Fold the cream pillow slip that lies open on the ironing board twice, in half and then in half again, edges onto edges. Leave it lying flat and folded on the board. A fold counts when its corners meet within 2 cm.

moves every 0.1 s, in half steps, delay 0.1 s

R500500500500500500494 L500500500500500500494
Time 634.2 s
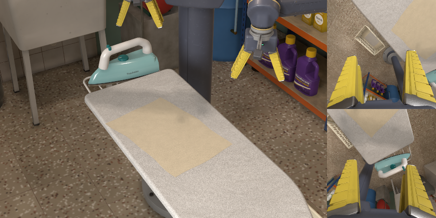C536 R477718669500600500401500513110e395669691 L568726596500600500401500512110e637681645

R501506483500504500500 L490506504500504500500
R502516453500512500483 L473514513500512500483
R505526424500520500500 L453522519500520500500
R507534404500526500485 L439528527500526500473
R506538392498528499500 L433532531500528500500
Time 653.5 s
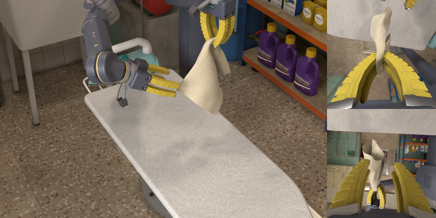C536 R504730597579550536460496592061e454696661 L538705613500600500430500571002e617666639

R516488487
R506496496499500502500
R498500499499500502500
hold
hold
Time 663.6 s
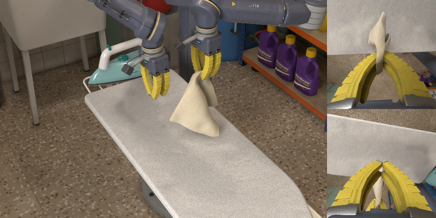C536 R491736590504600502448500585000e445677662 L530735613500600500446500584002e611692636

hold
L500500500
hold
hold
R500500500
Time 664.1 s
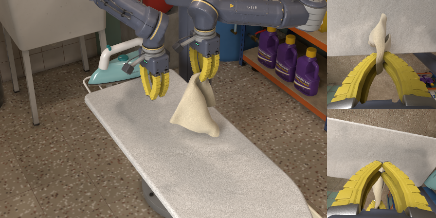C536 R491736589501600500447500585000e445676662 L529736613500600500447500585002e610692636

hold
hold
hold
hold
hold
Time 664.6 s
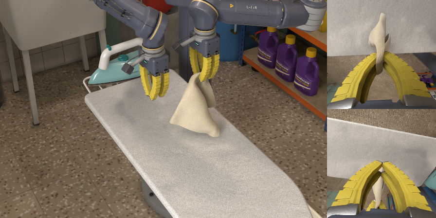C536 R490736589501600500447500585000e445676662 L529736613500600500447500585002e610692636

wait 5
R504516506509502484518
R510534513519504465540
R513552516525506450540
R519558521529506441540
R524558525530508437538
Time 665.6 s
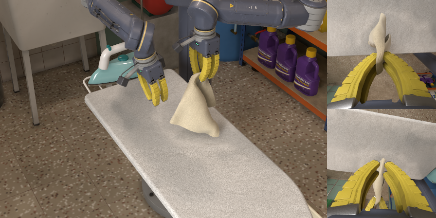C536 R493744592529595515450502587023e442690663 L529736613500600500447500585002e610692636

R528554527529508441528
R528546527525506450500
R527536524519506458503
R521528517514504467500
R514522512510504476500
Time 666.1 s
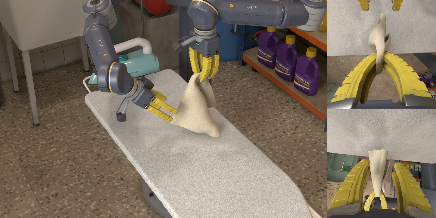C536 R500757599570565531457503590061e444709665 L529736613500600500447500585002e610692636

R508512506505502487500
hold
hold
R502500501
hold
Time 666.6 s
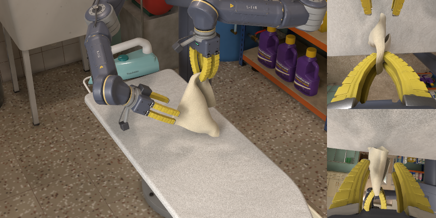C536 R502759600575557532458503591061e445712665 L529736613500600500447500585002e610692636

hold
R511514509500506504500
R527528520499510508500
R537534522498508506500
R541532517
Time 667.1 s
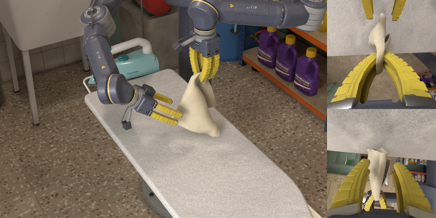C536 R504762602574560530462502592061e440716668 L529736613500600500447500585002e610692636

R535530515
R528524511
R520516508
R514510504
hold
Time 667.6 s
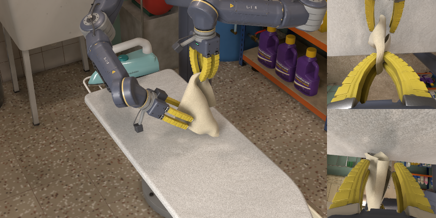C536 R514769606574561528463503593061e441722670 L529736613500600500447500585002e610692636

R500502500
R500500500500500500460
R500500500500500500460
R500500500500500500460
hold
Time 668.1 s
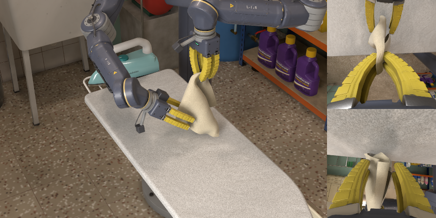C536 R514770606575561528463503593061e441722670 L529736613500600500447500585002e610692636

hold
R500500500500500500490
R500500500500500500490
R500500500500500500490
R500500500500500500490
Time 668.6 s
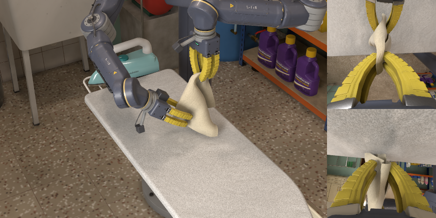C536 R514770606575561528463503593025e441722670 L529736613500600500447500585002e610692636

R500500500500500500490
R500500500500500500490
R500500500500500500491
R500500500500500500493
R500500500500500500491
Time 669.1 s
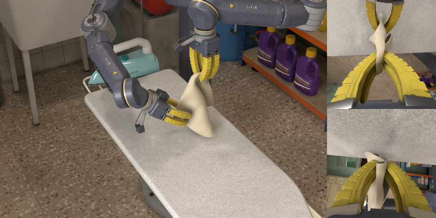C536 R514770606575560528463503593022e441722670 L529736613500600500447500585002e610692636

R500500500500500500490
R500500500500500500492
hold
R500500500500500500493
R500500500500500500493
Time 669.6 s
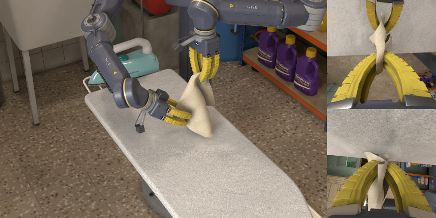C536 R514770606575561528463503593014e441722670 L529736613500600500447500585002e610692636

R500500500500500500493
hold
hold
hold
hold
